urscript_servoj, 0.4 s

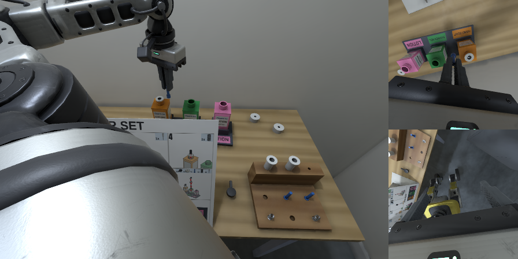R joints 123 51 -81 125 -52 104 -98, 276 -170 404, 0 0 -100, 0 -100 0, 110. L joints 97 99 -93 115 -89 94 36, 304 461 224, 0 0 -100, -35 94 0, 7. Torso joints 482. Base. Head 52 49. Camera 89 61 532, 41 52 -75, 78 -62 0
servoj([2.1463, 0.8847, -1.4126, 2.1893, -0.9076, 1.8216, -1.7184]) # right
rq_move(0) # right
servoj([1.6936, 1.7332, -1.6212, 2.0054, -1.5600, 1.6449, 0.6261]) # left
rq_move(239) # left
set_torso([0.482])
set_base([0.000, 0.000, 0.0000])
set_head([0.8996, 0.8499])

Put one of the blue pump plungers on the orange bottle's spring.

servoj([2.1423, 0.8868, -1.4151, 2.1957, -0.9130, 1.8167, -1.7176]) # right
servoj([1.7424, 1.7889, -1.7336, 1.8705, -1.6114, 1.5871, 0.4368]) # left
rq_move(255) # left
set_torso([0.485])
set_head([0.8976, 0.8488])
